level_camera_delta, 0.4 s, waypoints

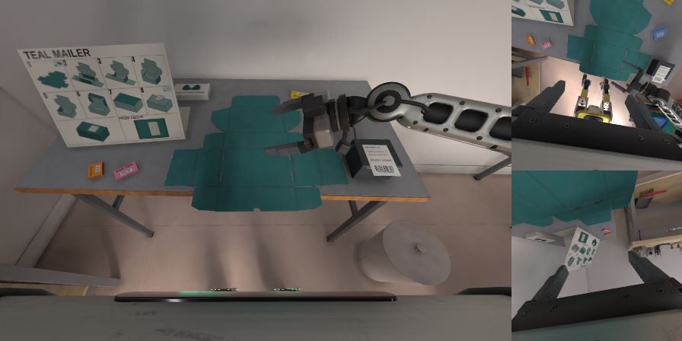R 42 299 314, -87 46 18, -16 9 -98, 110. L -80 2 336, 0 100 0, 100 0 0, 110. Base. Head 0 56. Camera 520, 0 83 56, 100 0 0

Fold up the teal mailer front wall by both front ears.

R504549489457548542500 L500500500
